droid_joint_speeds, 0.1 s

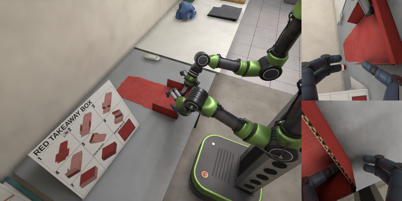R joints -16 -6 105 27 -77 127, 427 -86 7, -3 -9 -100, -38 -92 10, 47, tips 0 -32 129, 12 32 130, -12 32 130. L joints -4 -16 123 12 -88 -28, 483 112 122, 73 -49 -47, -40 25 -88, 42, tips 0 30 133, 12 -29 129, -12 -29 130. Torso joints 636. Base. Camera 305 713 847, 28 -58 -76, -90 -43 0

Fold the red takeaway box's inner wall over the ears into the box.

[0.00, 0.00, 0.00, 0.00, 0.00, 0.00, 0.52, 0.000, 0.000, 0.000, 0.000, 0.000, 0.000, 0.000, 0.000, 0.000, 0.12, 0.13, -0.04, -0.10, 0.15, -1.93, 0.63, 0.000, 0.063, 0.006, 0.000, -0.044, 0.017, 0.000, -0.049, 0.017, 0.000, 0.000, 0.000, 0.00]
